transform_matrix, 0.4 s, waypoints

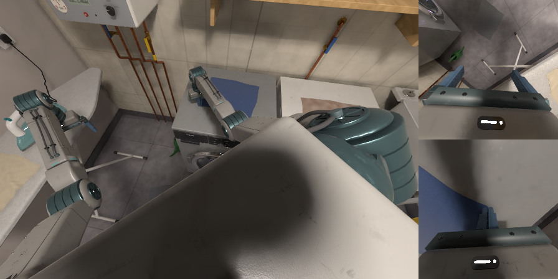R 691 -360 14, 0 -1 -100, 15 99 -1, 1. L 724 241 147, 0 0 -100, 0 100 0, 110. Camera 110 -36 744, 40 -28 -87, -56 -83 0
right matrix: -0.988 0.153 -0.003 0.691 0.153 0.988 -0.006 -0.360 0.002 -0.006 -1.000 0.014; gripper: 0.001
left matrix: -1.000 0.000 -0.002 0.724 0.000 1.000 0.001 0.241 0.002 0.001 -1.000 0.147; gripper: 0.110

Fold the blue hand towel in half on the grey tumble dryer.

right matrix: -0.970 0.243 -0.004 0.680 0.243 0.970 -0.004 -0.371 0.003 -0.005 -1.000 0.031; gripper: 0.003
left matrix: -1.000 0.000 -0.001 0.725 0.000 1.000 0.001 0.240 0.001 0.001 -1.000 0.147
